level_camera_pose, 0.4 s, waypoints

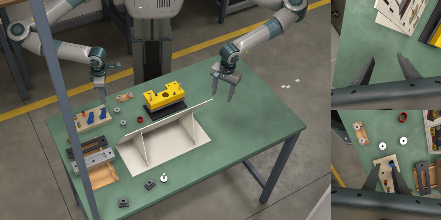R -269 1369 1219, 0 100 0, 4 0 -100, 36. L 288 1319 1195, 0 100 -1, -85 0 53, 68. Base. Camera 1506, 1 77 64, 100 -2 0
R433842555500600500504500400036 L572830549500600499415500553068 B500500500

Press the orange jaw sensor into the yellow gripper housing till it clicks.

R407854550500600500498500400036
